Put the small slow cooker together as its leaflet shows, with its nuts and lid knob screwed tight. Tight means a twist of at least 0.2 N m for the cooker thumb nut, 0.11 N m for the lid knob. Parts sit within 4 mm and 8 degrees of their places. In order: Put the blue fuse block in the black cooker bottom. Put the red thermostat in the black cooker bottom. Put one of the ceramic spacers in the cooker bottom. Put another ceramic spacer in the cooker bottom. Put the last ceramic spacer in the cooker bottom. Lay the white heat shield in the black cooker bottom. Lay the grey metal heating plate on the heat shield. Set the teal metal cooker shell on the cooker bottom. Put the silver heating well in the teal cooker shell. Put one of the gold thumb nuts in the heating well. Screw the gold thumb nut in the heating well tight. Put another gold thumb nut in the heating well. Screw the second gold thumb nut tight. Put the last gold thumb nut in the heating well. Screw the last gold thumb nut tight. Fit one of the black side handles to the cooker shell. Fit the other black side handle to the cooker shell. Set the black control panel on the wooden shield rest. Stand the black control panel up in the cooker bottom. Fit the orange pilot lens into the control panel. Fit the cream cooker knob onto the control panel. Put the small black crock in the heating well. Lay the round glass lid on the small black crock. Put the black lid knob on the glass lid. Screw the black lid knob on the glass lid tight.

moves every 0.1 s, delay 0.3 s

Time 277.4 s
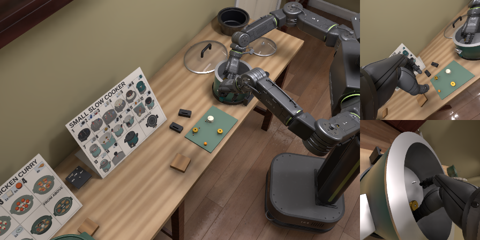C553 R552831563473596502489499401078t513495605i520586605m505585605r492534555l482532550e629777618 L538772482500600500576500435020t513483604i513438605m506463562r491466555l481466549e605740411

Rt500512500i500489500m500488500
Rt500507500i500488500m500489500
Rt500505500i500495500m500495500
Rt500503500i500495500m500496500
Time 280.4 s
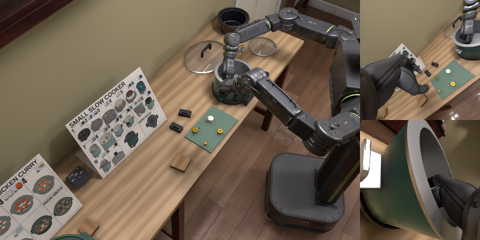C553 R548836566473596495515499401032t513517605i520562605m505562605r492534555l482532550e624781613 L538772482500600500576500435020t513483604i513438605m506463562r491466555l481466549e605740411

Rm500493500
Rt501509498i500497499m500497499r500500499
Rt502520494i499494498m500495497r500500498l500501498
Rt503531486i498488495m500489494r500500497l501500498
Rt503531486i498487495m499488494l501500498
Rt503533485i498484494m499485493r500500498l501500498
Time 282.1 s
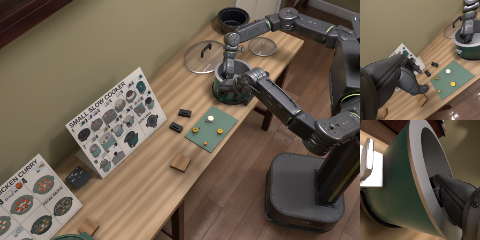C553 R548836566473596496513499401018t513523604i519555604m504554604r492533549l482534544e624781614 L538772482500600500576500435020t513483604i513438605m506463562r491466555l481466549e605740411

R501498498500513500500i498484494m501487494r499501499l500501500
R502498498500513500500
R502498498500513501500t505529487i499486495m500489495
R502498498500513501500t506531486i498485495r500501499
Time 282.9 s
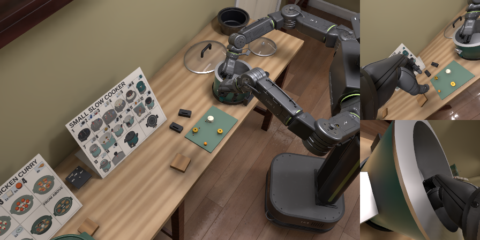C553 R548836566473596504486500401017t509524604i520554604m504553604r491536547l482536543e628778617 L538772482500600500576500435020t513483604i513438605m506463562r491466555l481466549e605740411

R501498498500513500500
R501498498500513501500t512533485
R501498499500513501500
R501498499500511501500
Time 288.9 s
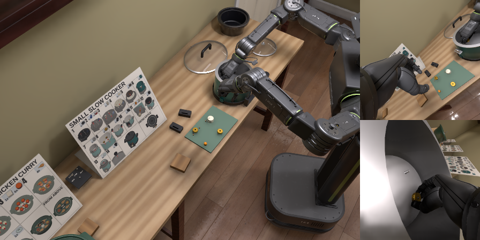C553 R548836565478596517438500422019t515522604i519556605m505553604r492536547l482536543e628768618 L538772482500600500576500435020t513483604i513438605m506463562r491466555l481466549e605739411

R501499500t501497499i500505500m500504500r500500501
Rt500493499i500507500m500508500l500500502
Rt498494500i500505501m500507501r500498505l501498504
Rt498497501r500499503l501498505
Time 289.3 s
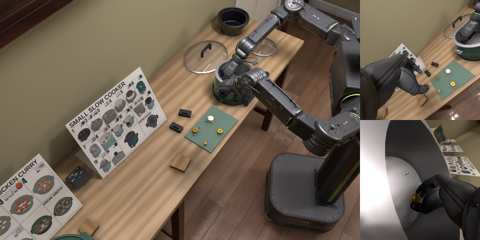C553 R549836565478596517438500422025t515519604i519559605m505556604r492536547l482536543e628768618 L538772482500600500576500435020t513483604i513438605m506463562r491466555l481466549e605739411

Rr500499505l500499503
Rt499501500m501501500r500500504l500500502
Rr500499504
Rr500500502l500500501
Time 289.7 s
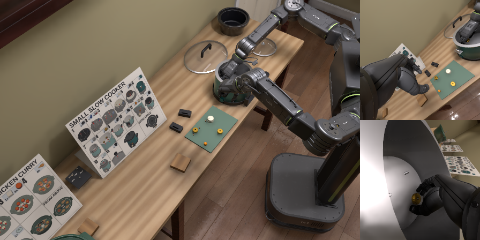C553 R548836565478596517438500422037t514514605i519564606m505563605r492534551l482534547e628768618 L538772482500600500576500435020t513483604i513438605m506463562r491466555l481466549e605739411

Rr500500501
hold
Rl500500501
R502491499
R502481498
R502467498l501499500
R502455499
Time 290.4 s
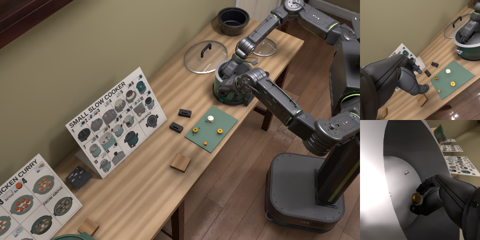C553 R548836565478596517438500422036t513515604i519564606m506563605r492534555l482534549e628768618 L538772482500600500576500435020t513483604i513438605m506463562r491466555l481466549e605739411

R502448499
R502446500l500500501e506477501
R502453499
R502463500
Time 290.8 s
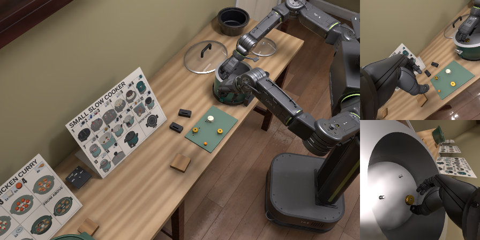C553 R549825565478596517438500422036t513515604i519564606m506563605r492534555l482533550e630763619 L538772482500600500576500435020t513483604i513438605m506463562r491466555l481466549e605739411

R501476499
R501487500
hold
hold
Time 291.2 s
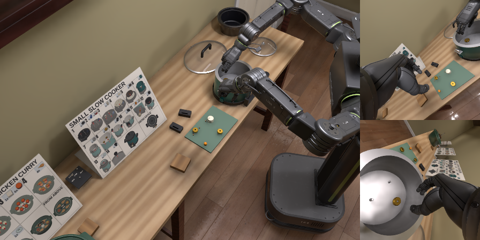C553 R549811565478596517438500422036t513515604i519564606m506563605r492534555l482533550e632757619 L538772482500600500576500435020t513483604i513438605m506463562r491466555l481466549e605739411

hold
hold
Rt499498500i500503500m499498499
Rt499492501i498510501m499487492
Rt500483501i496519500m499479479
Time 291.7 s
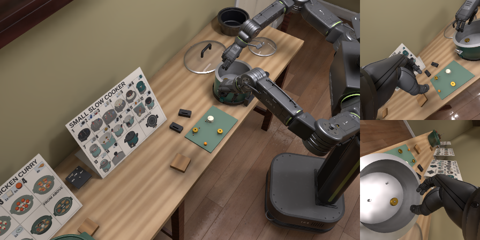C553 R549809565478596517438500422036t513515604i519564606m506563605r492534555l482533550e632757619 L538772482500600500576500435020t513483604i513438605m506463562r491466555l481466549e605739411

Rt500478499i495519498m500477466
Rt500483498i498515497m499488470
Ri498508498m500495482
Rt500496499i497504499m501499492
Rm501499495
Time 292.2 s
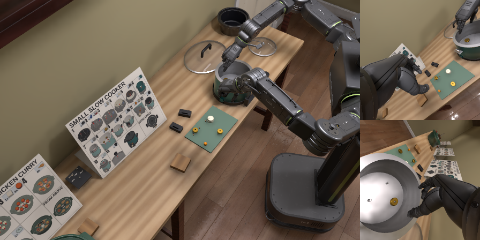C553 R549809565478596517438500422053t513496605i516583606m504539577r492534555l482533550e632757619 L538772482500600500576500435020t513483604i513438605m506463562r491466555l481466549e605739411

R501499499t500501500i498499500
R500497489499502500500t500507501i499493501
R498494475497505499500t500512501i500488501
R495491458494511497500t500514501i500485501
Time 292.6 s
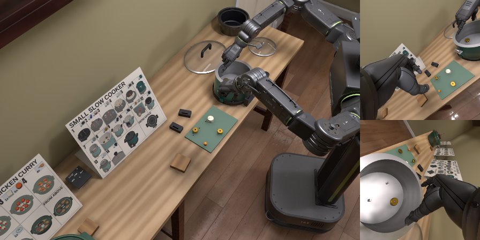C553 R549809565478596517438500422061t513490603i513589604m505537563r492534555l482533550e632757619 L538772482500600500576500435020t513483604i513438605m506463562r491466555l481466549e605739411

R493490447491516495500t500512500i500487500e472486470
R492492446489520494500t500512500i500488500
R493494451488522494500t500504500i500496500
R494499458488522494500t501514499i502486499m500500498r500500499l500500498
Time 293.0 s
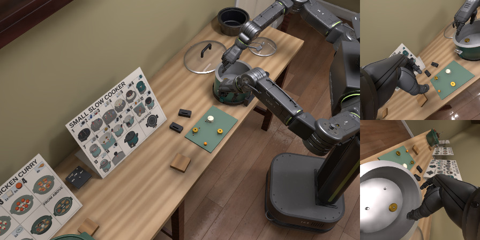C553 R548808557481597515433498426040t513503605i512575605m505537562r492534555l482533550e626755614 L538772482500600500576500435020t513483604i513438605m506463562r491466555l481466549e605739411

R495503462488522494500t500502500i500498500m500499500r500500501l500500499
R496510460488522494500t500502500m500500501
R496517456487523494500m500500501r500500501l500500501e477504467
R496525448488522494500
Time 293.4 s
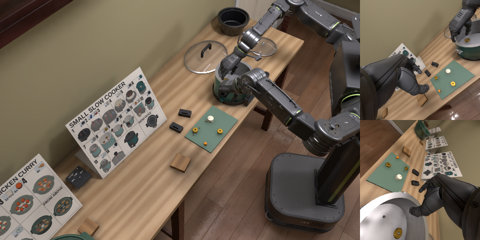C553 R545806541491599506417496444022t513515604i513562605m505537562r492534555l482533550e619752605 L538772482500600500576500435020t513483604i513438605m506463562r491466555l481466549e605739411

R496532443489520495500
R496538439491517495500
R496541438492514496500
R497545439493511497500e477531446
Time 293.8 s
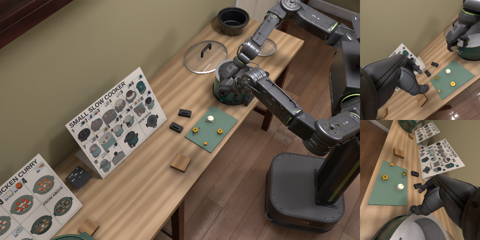C553 R544812526499600494406497466024t513514605i513565605m505537563r492534556l482533550e611754593 L538772482500600500576500435020t513483604i513438605m506463562r491466555l481466549e605740411

R498547442495509499500
R499544453496506500500
R500538466497504500500
R501526481
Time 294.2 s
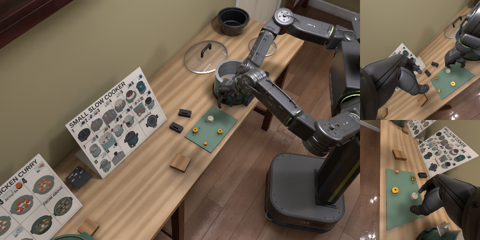C553 R542826507503599486402500481024t513514605i513565605m505537562r492534556l482533550e604763577 L538772482500600500576500435020t513483604i513438605m506463562r491466555l481466549e605739411

hold
hold
hold
R501500500
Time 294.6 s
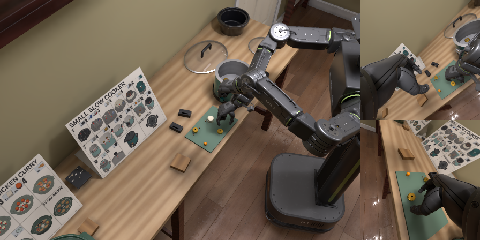C553 R542837495503599483401500486024t513514605i513565605m505537562r492534556l482533550e602771568 L538772482500600500576500435020t513483604i513438605m506463562r491466555l481466549e605739411

hold
hold
hold
hold
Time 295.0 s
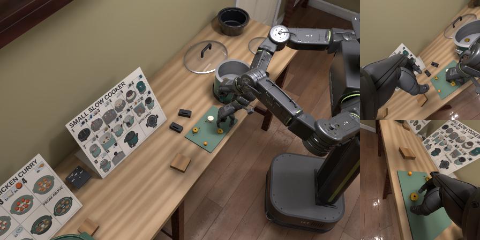C553 R542838495502598483401500486024t513514605i513565605m505537562r492534556l482533550e602771568 L538772482500600500576500435020t513483604i513438605m506463562r491466555l481466549e605739411

R502499502
hold
hold
R501499502
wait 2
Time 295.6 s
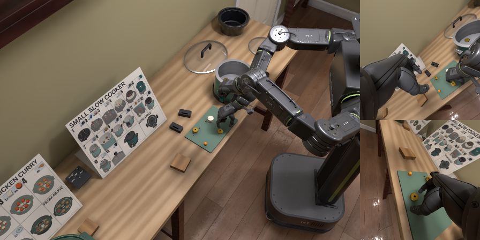C553 R542838495502598483401500486024t513514605i513565605m505537562r492534556l482533550e602771568 L538772482500600500576500435020t513483604i513438605m506463562r491466555l481466549e605739411

hold
R494504498
R488509496500501500500
R487515495e499524485
R489518496e501529489
R494518499e501529493
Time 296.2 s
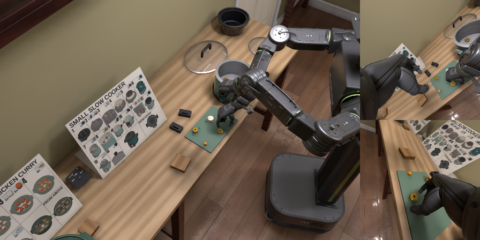C553 R541838495502598483401500486024t513514605i513565605m505537562r492534556l482533550e602772567 L538772482500600500576500435020t513483604i513438605m506463562r491466555l481466549e605739411

R498516500e502523496
Re502515498
R502505500
hold
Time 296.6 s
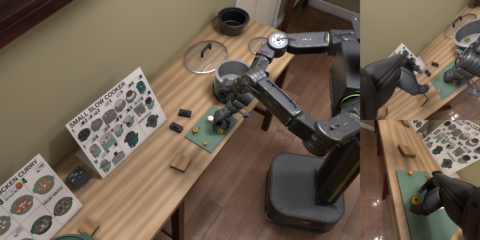C553 R537844494503599483401500487024t513514605i513565605m505537562r492534556l482533550e602780564 L538772482500600500576500435020t513483604i513438605m506463562r491466555l481466549e605740411

hold
R501500501
hold
Rt500504500i500498500
